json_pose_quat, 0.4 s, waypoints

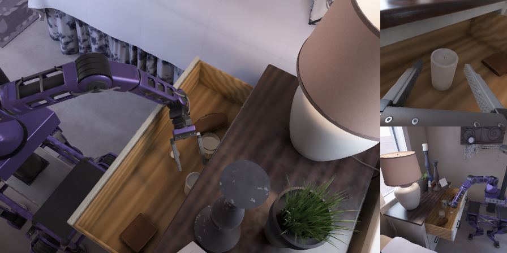R 581 288 136, 67 -62 -40, -68 -73 -1, 80. Camera 750 -117 1221, -21 43 -88, 86 51 5
{"arm": {"position": [0.581, 0.288, 0.136], "rotation": [0.197, 0.777, -0.311, 0.510], "gripper": 0.080}}

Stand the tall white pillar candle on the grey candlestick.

{"arm": {"position": [0.619, 0.252, 0.085]}}
